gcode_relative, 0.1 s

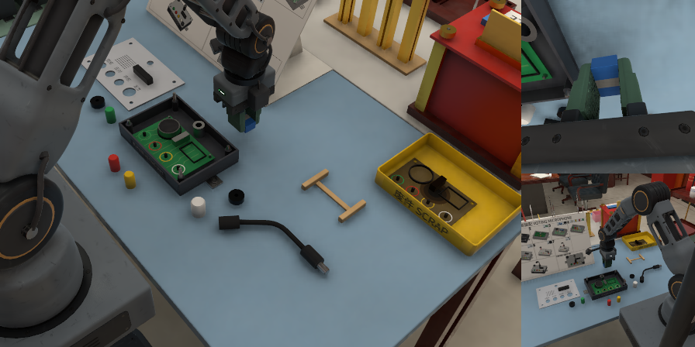R 511 110 55, 1 0 -100, 100 0 1, 23. Base. Camera 10 -482 787, 45 48 -75, 76 -65 4

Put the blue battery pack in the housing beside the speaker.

G91 G1 X-20.1 Y3.7 Z4.2 A0.0 B0.0 C0.0 S0.5
